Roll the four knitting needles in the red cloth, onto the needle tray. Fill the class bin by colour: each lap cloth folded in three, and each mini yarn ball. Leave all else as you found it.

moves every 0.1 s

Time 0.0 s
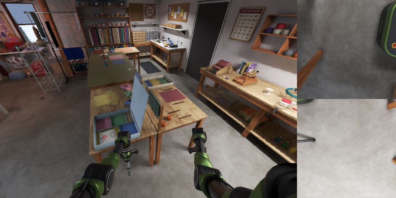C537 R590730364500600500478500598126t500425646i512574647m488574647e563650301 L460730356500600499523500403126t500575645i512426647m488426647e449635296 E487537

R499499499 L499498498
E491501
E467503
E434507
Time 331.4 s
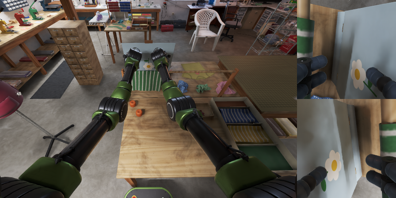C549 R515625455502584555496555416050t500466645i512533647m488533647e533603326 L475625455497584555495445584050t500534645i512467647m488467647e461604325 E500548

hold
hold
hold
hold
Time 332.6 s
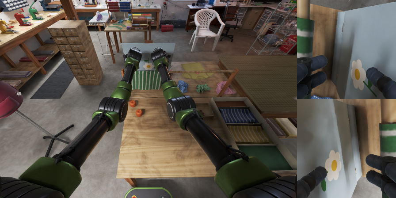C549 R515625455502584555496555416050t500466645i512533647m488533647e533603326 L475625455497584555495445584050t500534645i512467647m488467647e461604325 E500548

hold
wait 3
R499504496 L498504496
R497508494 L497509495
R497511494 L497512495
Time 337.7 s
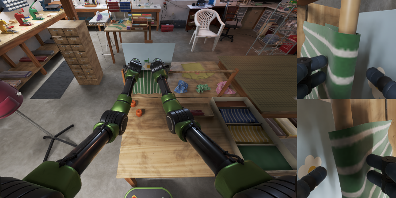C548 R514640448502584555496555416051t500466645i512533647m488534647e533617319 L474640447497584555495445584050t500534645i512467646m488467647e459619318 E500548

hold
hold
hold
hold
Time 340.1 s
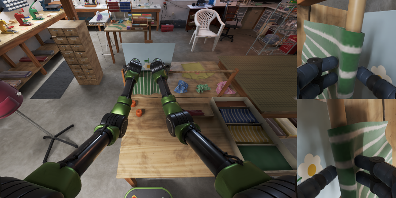C548 R513638445502584555496555416020t500480645i512517647m488518647e533619317 L474638444497584555495445584021t500520645i512481646m488483647e460622316 E500548

Rt500505500i500494499m500494499 Lt500495500i500505500m500506500
Rt500505500i500494500m500493499 Lt500494500i500505500m500507499
Rt500501500 Lt500499499i500505500m500508499
Ri500493499m500497499 Li500506500m500503499
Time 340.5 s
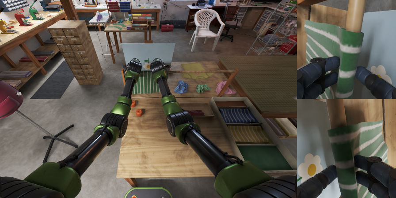C548 R513638445502584555496555416018t500481646i512516648m488516648e533619317 L474638444497584555495445584018t500519647i512484647m488484648e460622316 E500548

R501499499t500505498i500495498m500495498 L500499499i500507499
R501498499t500509497i500493497m500493497 L500498499i500507499
R500496498t500510497i500492497m500492497 L500496498i500504498m500505498
R500495497 L500495498t500495498i500506497m500507497
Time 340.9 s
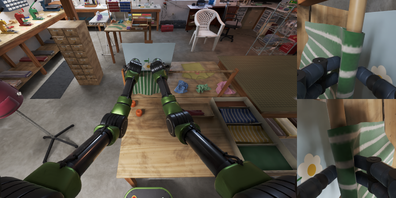C548 R514638445502584554496554416017t500482646i512515648m488516648e533620317 L474638444497584554495446584018t500520646i512485648m488484648e460622316 E500548

R500494496 L500495497t500492498i500508497m500509497
R500494495 L500494497
R500493495 L501493496t500493498
R500493495 L501493496i500509497
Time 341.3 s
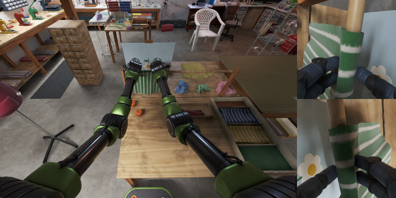C549 R513638443502584554496554416017t500482646i512516648m488517648e533620316 L474638443497584554495446584018t500519646i512485648m488484648e460622315 E500548

R500493495 L501493496
L500494496
R500497497
R501499499 L499498499
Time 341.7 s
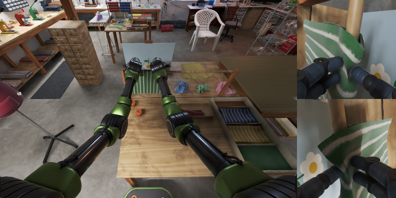C548 R513636443502584555496555416010t500486645i512512647m488514647e533620317 L475636443497584555495445583010t500514644i512488647m488487647e460622316 E500548

R501500500t500505498m500494498 L499499500t500497499i500506498m500507498
R501500500
hold
L500500500i500504499
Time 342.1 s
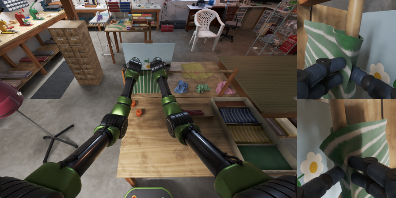C548 R513635443502584555496555416005t500489644i512510646m488512646e533620317 L475635443497584555495445584005t500512643i512491646m488489646e460622316 E500548

R500500499 L500499500m500506498
R500499499 L500499499
Lt500499500
Rm500496499 L500499499
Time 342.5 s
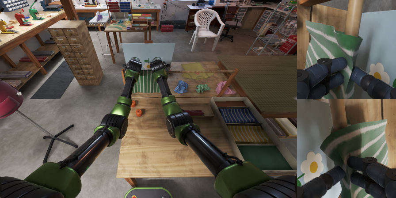C548 R513635443502584555496555416004t500490643i512509646m488511646e533620317 L475635442497584554495445584003t500511643i512492646m488491646e460622316 E500548

Li500503499
R501499499i500497499 L499499499t500499500i500503499
R501499498 L499499499i500503499m500504499
Rt500502500 L499499499
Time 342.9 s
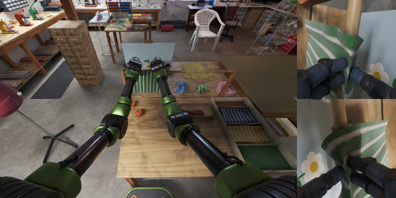C548 R513635443502584555496555416002t500490643i512509646m488510646e533621317 L475635442497584555495445584001t500511643i512493646m488492646e460623316 E500548

R500499498 Lt500499500i500503499m500504499
Rm500497499 L500499498
R500498498t500502499i500498499m500496499 L500498498
R500498497 L500498498t500498499m500504499
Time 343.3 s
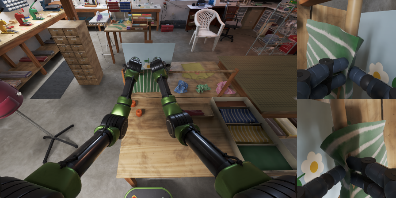C548 R513634443502584555496555416001t500490644i512508645m488509645e533621316 L475634442497584555495445584000t500511644i512494645m488493646e460623315 E500548

R500497497 L500497497i500503499
R500497497 L500497497
R500496497 L500497497
R500497497 L500497497
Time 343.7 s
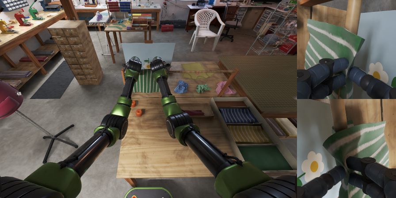C548 R513634442502584555496555416000t500490644i512507645m488508645e533621316 L475634441497584555495445584000t500511643i512494645m488495645e460623315 E500548

hold
hold
hold
hold
hold
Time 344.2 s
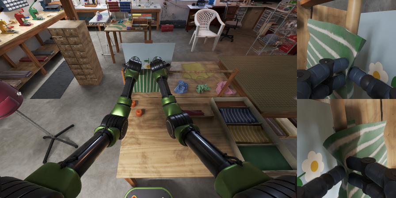C548 R513634442502584555496555416000t500491643i512507645m488508645e533621316 L475633441497584555495445584000t500511643i512494645m488495645e460623315 E500548

hold
hold
hold
R500496496 L500496496
R501492494499500500500 L499492494499500500500
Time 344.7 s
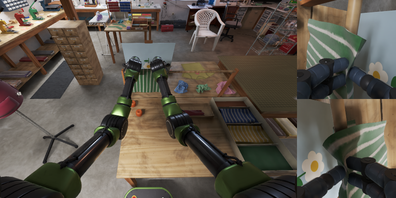C548 R513633441502584555496555416000t500491643i512507645m488508645e533621316 L475633441497584555495445584000t500511643i512494645m488495645e460623315 E500548

R501488491498500500500 L500487491498500500500
R501484488497500500500 L500484488497500500500
R500482486497500500500 L500483486
R500482484497500500500 L499484484497500500500
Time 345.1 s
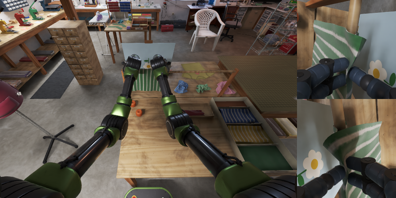C548 R513628438502585552496552415000t500491643i512507645m488507645e533621315 L475628437497585552495448585000t500511643i512495645m488495645e460623315 E500548

R500485480496500500500 L499486480496500500500
R501488476496500500500 L500488477495500499500
R501491472495500500500 L501491472495500499500
R502494470495501501500 L501494470495499500500
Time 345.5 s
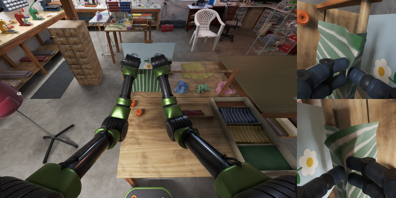C548 R514625430502588548496548412000t500491643i512507645m488507645e533624314 L475625429498588548494452588000t500511643i512495645m488495645e460625313 E500548

R502496469495501500500 L502496468495499500500
R502498468495501500500 L502497467495499500500
R501498468495500500500 L502498467495499500500
R501499467495501500500 L501498467495499500500
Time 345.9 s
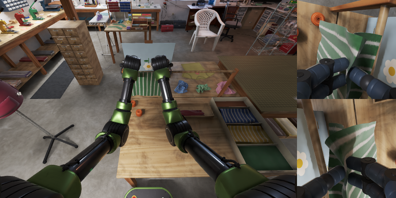C548 R514624420502590543495543410000t500491643i512508645m488507645e533628310 L475624419497590543493457590000t500511643i512495645m488495645e461629310 E500548

R502499465495501500500 L501500466495499500500
R502501463495501500500 L501501464495500500500
R502502460495500501500 L501503460495500499500
R501504456494500501500 L502503457495500499500
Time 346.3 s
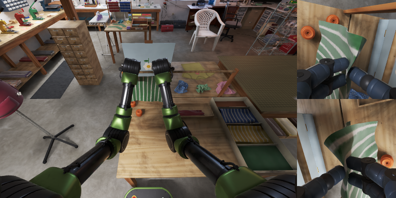C548 R515625407502592538494538408000t500491643i512508645m488508645e533633306 L476625407498592538493462592000t500511643i512495645m488495645e461634305 E500548

R502504454494500500500 L502505454494499500500
R502505454494501500500 L502505454494499500500
R503506454495501500500 L502505453494499500500
R502506454495501500500 L501506453495500500500
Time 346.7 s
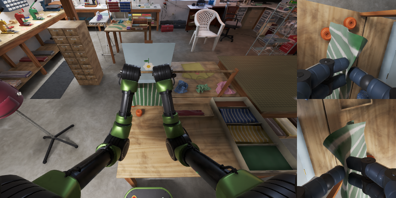C548 R516627392502594533493533406000t500491643i512508645m488508645e534639299 L476627391498595533492467594000t500511643i512495645m488495645e461640299 E500548

R502506454495500500500 L501506453495500500500
R502506454494500500500 L501506454494500500500
R503506454494500500500 L501506454494499499500
R503506454494501500500 L501506454494499499500
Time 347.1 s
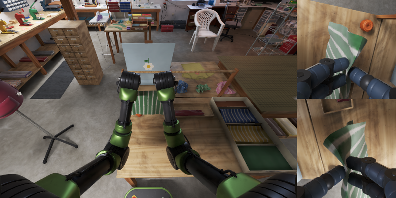C548 R516629377502596527493527404000t500491643i512508645m488508645e534644292 L477629376498596527491473596000t500511643i512495645m488495645e461645292 E500548

R502506454495501500500 L501507453495499500500
R502506453495501500500 L501506454495500500500
R501506453494500500500 L501506453495500500500
R501505454494500501500 L501506455494500500500
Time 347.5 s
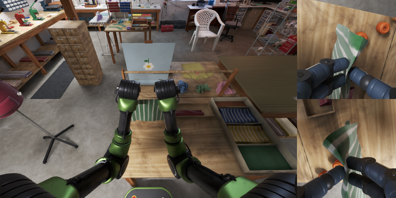C548 R517631361502598522492522403000t500491643i512508645m488508645e535649285 L477631361499598522491478597000t500511643i512495645m488495645e461649284 E500548

R501504461495500501500 L501505461495500500500
R501503470496500500500 L501504470496500500500
R501502482 L501502481
R501501491
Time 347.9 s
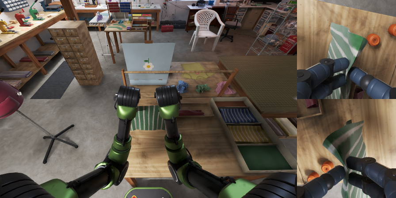C548 R517633352501598518492518402000t500491643i512508645m488508645e536652280 L478633351499598518491482598000t500511643i512495645m488495645e460652279 E500548

hold
L500500499
hold
hold
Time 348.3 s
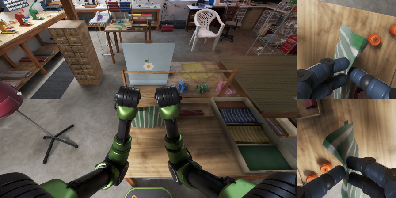C548 R517633352501598517493517402000t500491643i512508645m488508645e536652280 L478633351499598518491482598000t500511643i512495645m488495645e460652279 E500548

hold
hold
hold
hold
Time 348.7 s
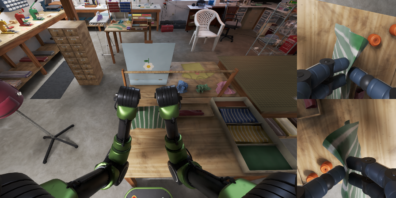C548 R517633352501598517493517402000t500491643i512508645m488508645e536652280 L478633351499598518491482598000t500511643i512495645m488495645e460652279 E500548

hold
hold
hold
hold
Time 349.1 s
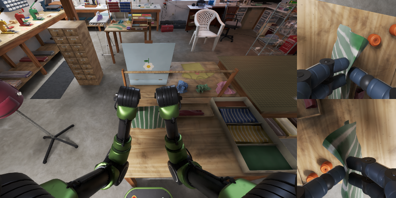C548 R517633352501598517493517402000t500491643i512508645m488508645e536652280 L478633351499598518491482598000t500511643i512495645m488495645e460652279 E500548

hold
hold
hold
hold
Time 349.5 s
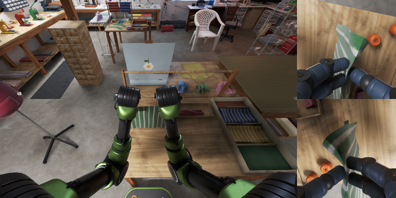C548 R517633352501598517493517402000t500491643i512508645m488508645e536652280 L478633351499598518491482598000t500511643i512495645m488495645e460652279 E500548

hold
hold
hold
hold
